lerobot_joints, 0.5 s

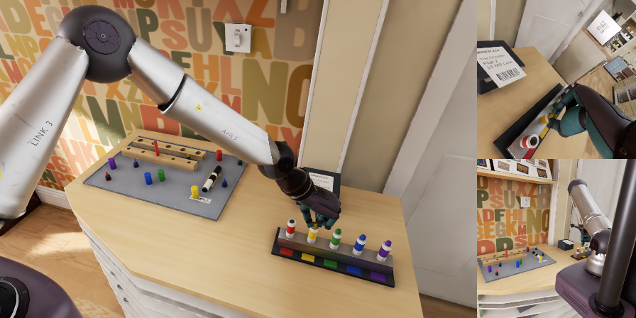R joints 18 55 -32 85 10 13 32, 515 -435 110, 2 -2 -100, 32 -95 3, 2, tips 15 33 124, 16 55 126, 7 45 63, -10 43 56, -22 42 51. Torso joints 705. Base. Camera 18 -400 643, 76 26 -59, 32 -95 0
{"j1.pos": 18.4, "j2.pos": 55.2, "j3.pos": -31.9, "j4.pos": 85.0, "j5.pos": 9.9, "j6.pos": 12.7, "j7.pos": 31.9, "grip.pos": 2, "thumb_x.pos": 15.0, "thumb_y.pos": 33.1, "thumb_z.pos": 124.3, "index_x.pos": 16.1, "index_y.pos": 54.8, "index_z.pos": 126.0, "middle_x.pos": 6.7, "middle_y.pos": 45.2, "middle_z.pos": 62.5, "ring_x.pos": -10.3, "ring_y.pos": 42.6, "ring_z.pos": 55.6, "little_x.pos": -21.9, "little_y.pos": 41.9, "little_z.pos": 51.2, "t1.pos": 705.5, "forward.pos": 0.0, "left.pos": 0.0, "turn_left.pos": 0.0}

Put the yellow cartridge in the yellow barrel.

{"j1.pos": 13.2, "j2.pos": 49.1, "j3.pos": -33.0, "j4.pos": 89.0, "j5.pos": 8.2, "j6.pos": 14.5, "j7.pos": 30.8, "grip.pos": 22, "thumb_x.pos": 14.8, "thumb_y.pos": 20.8, "thumb_z.pos": 124.4, "index_x.pos": 14.9, "index_y.pos": 70.6, "index_z.pos": 125.0, "middle_x.pos": 6.7, "middle_y.pos": 44.2, "middle_z.pos": 67.0, "ring_x.pos": -10.3, "ring_y.pos": 42.1, "ring_z.pos": 58.6, "little_x.pos": -21.4, "little_y.pos": 40.4, "little_z.pos": 54.2, "t1.pos": 705.5, "forward.pos": 0.0, "left.pos": -0.2, "turn_left.pos": 0.0}
